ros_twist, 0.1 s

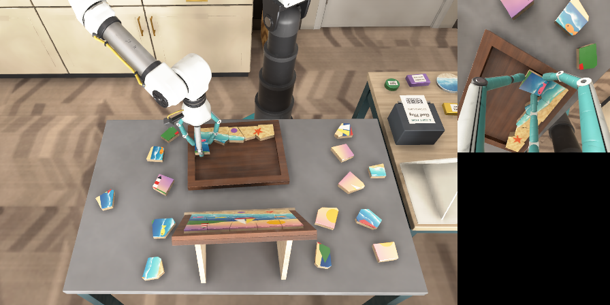R 192 -443 861, 0 0 -100, -88 47 0, 42, tips 0 -27 199, 23 14 199, -24 15 199. Base. Camera 766 -687 1734, -48 29 -83, 53 85 -2

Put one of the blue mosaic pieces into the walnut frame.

twist: {linear: {x: 0.001, y: 0.000, z: -0.017}, angular: {x: 0.00, y: 0.00, z: 0.00}}
gripper: {position: 0.027}
thumb: {thumb_x: 0.000, thumb_y: 0.000, thumb_z: 0.000}
index: {index_x: 0.000, index_y: 0.000, index_z: 0.000}
middle: {middle_x: 0.000, middle_y: 0.000, middle_z: 0.000}
cmd_vel: {linear: {x: 0.000, y: 0.000}, angular: {z: 0.00}}
